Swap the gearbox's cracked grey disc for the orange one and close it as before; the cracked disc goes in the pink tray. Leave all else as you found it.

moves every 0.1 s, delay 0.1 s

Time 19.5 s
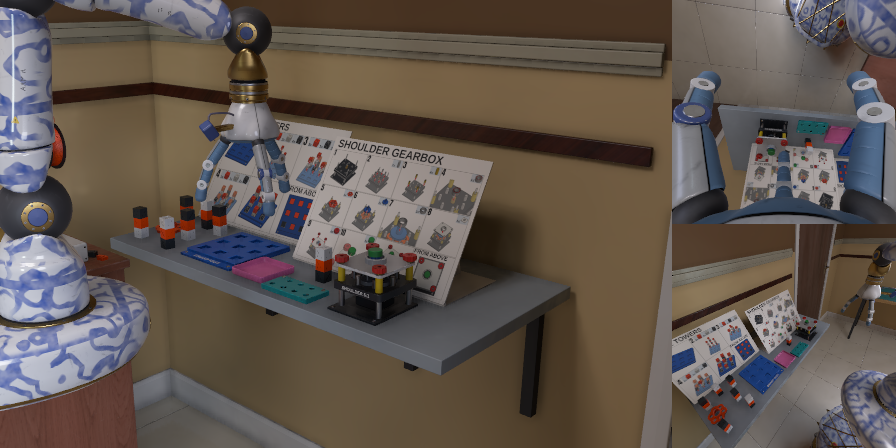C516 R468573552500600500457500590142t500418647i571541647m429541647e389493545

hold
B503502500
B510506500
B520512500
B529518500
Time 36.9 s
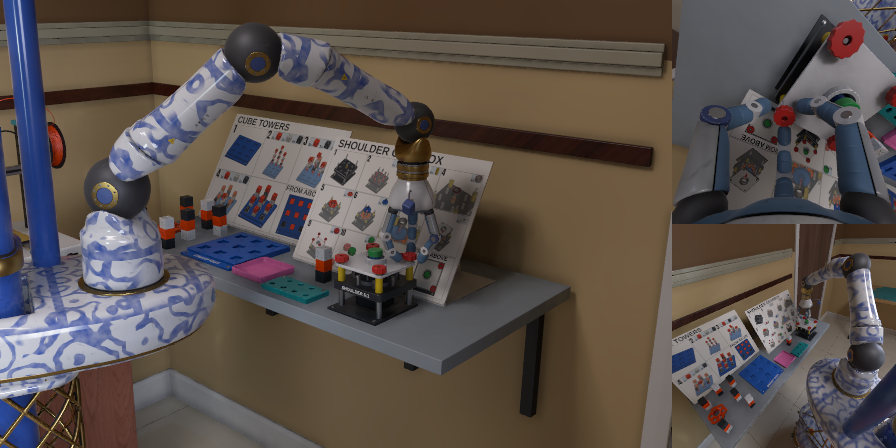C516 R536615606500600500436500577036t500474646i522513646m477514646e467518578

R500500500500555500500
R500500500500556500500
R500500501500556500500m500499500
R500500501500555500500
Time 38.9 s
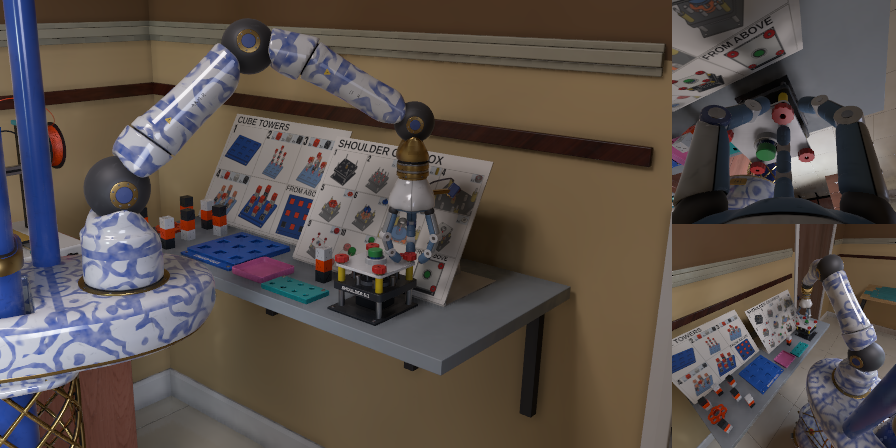C516 R536615606500600500470500405038t500473646i523513647m476513647e462519607

R500500500500555500500i496498499m504498499
R500499500500556500500t500506498i492495497m509495497
R500500500500556500500t500504500i497498500m504498500
R500500501500551500500t500504501i497498501m503498501
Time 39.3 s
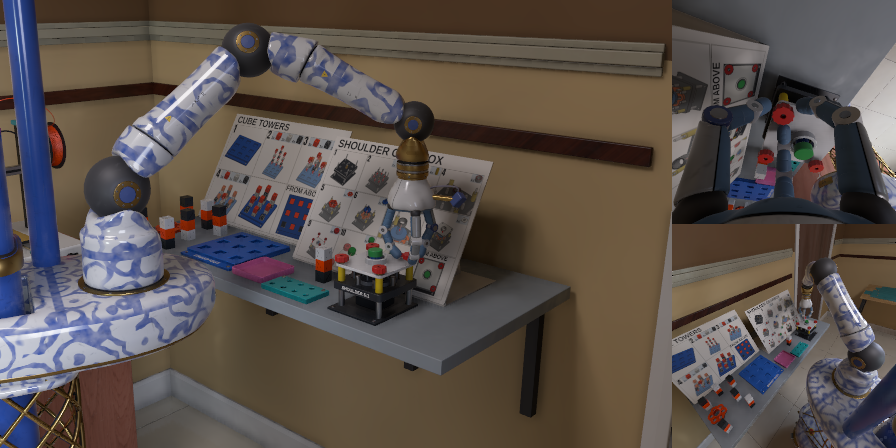C516 R536615606500600500409500458027t500477646i518511645m481511645e461522613

R499500501500532500500t500502501m497501501
R500500500500512500500t500504500i497498500m498501500
Rt500503498i496498498m505497498
Rt500507497i491495495m511494496
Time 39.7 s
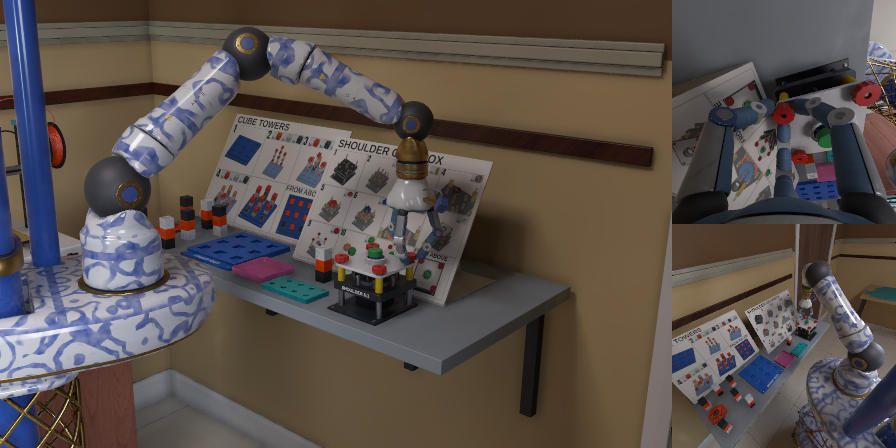C516 R536615606500600500400500496025t500480647i517510647m480511646e461523615

R500500500500496500500t500504498i494496497m509495497
R500499500500477500500t500505498i493495496
R500499499500457500500t500506497i492495496m508496496
R500499499500447500500t500507497i490494495m510495496
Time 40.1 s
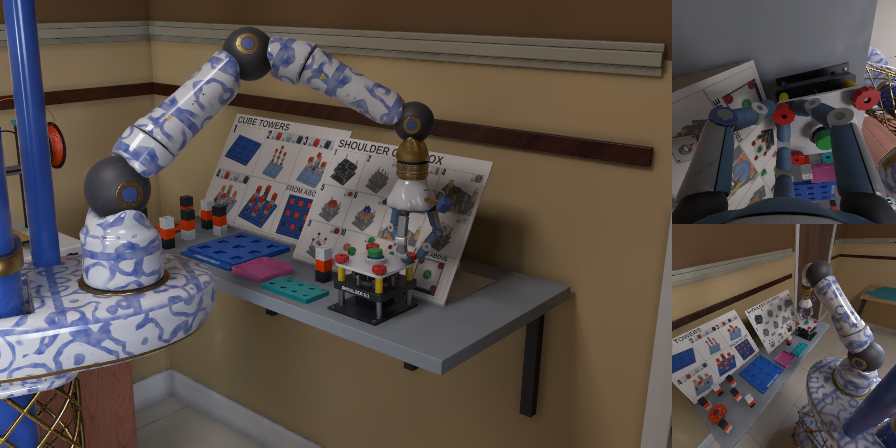C516 R536615606500600500403500474022t500481646i516510646m483509646e461521613

R500499500499445500500t500509496i489493494m512494494
R500499500500445500500t500510495i488492493m514494493
R500499499500445500500t500511495i486491492m515493492
R500499499500445500500
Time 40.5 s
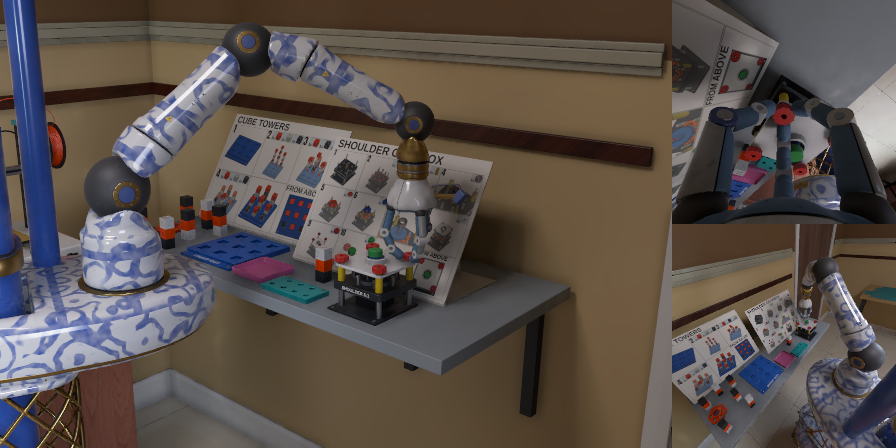C516 R536615606500600500453500412021t500481646i516509646m484509646e462519607

R500499499500445500500
R500499499500445500500
R500499499500445500500
R500499499500445500500
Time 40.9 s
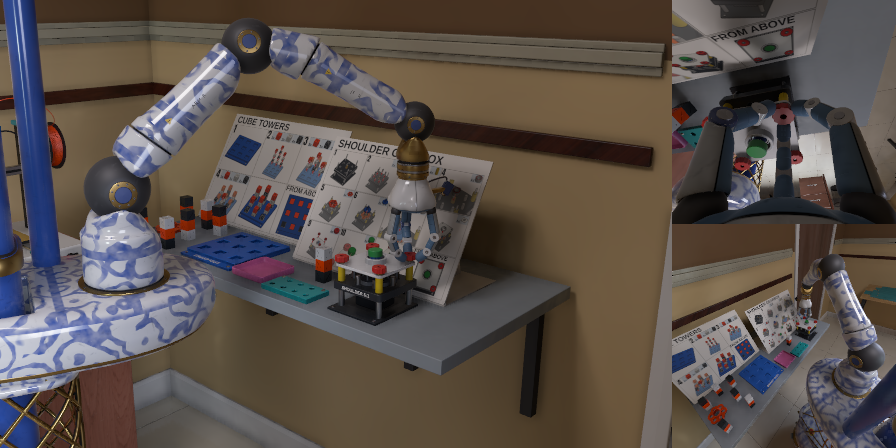C516 R536615606500600500532500405021t500481646i516509646m484509645e463518601

R500499499500445500500
R500499499500445500500
R500499499500445500500
R500499499500445500500
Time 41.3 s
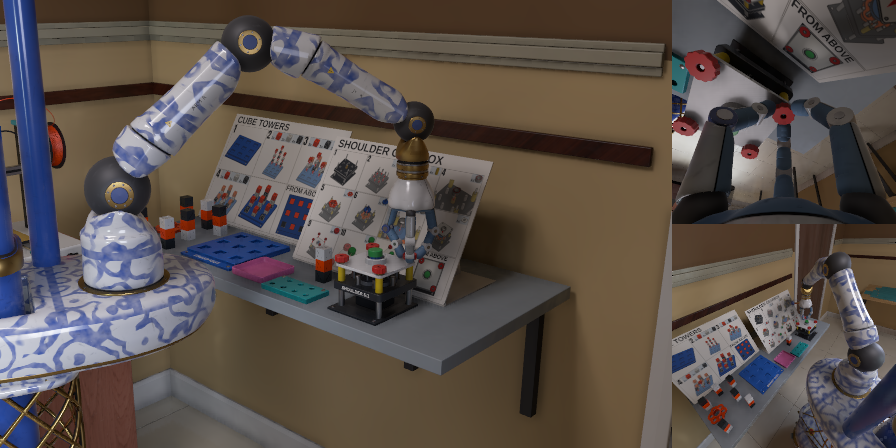C516 R536615606500600500591500459021t500481646i516508646m485509645e464517596

R500499499500445501500
R500499499500445501500
R500499498500445500500
R499499498500446500500
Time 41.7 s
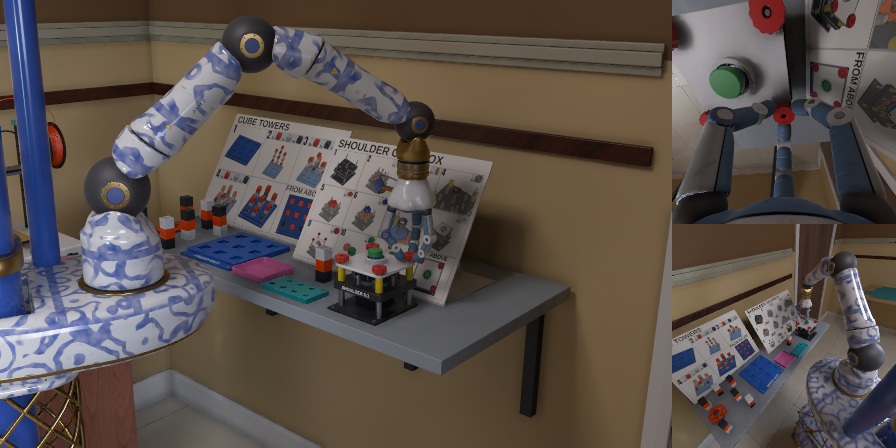C516 R536615606500600500592500539021t500481646i517509646m485509645e465517590

R500499498500446500500m513491493
R500499499500445500500
R500499499500445500500
R500499498500445500500
